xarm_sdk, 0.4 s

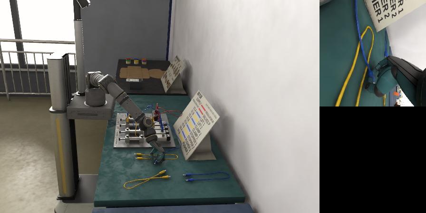R 447 -490 0, -22 -44 -87, 89 -45 0, 2, tips 14 28 90, 15 48 91, 6 37 56. Base. Camera 345 -1685 832, 8 92 -39, 100 -6 6
arm.set_servo_cartesian([447.1, -489.6, 0.3, -179.8, 29.4, 63.4])
arm.set_gripper_position(18)
arm.move_thumb(14.4, 27.9, 90.3)
arm.move_index(15.4, 47.8, 91.1)
arm.move_middle(5.5, 36.7, 55.6)
base.move(0.0, 0.0, 0.0)

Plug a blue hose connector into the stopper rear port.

arm.set_servo_cartesian([441.9, -474.7, 32.1, -179.8, 18.0, 58.0])
arm.set_gripper_position(0)
arm.move_thumb(16.2, 40.8, 83.0)
arm.move_index(17.9, 35.6, 83.8)
arm.move_middle(5.5, 37.2, 52.7)
base.move(0.1, -0.1, 0.0)
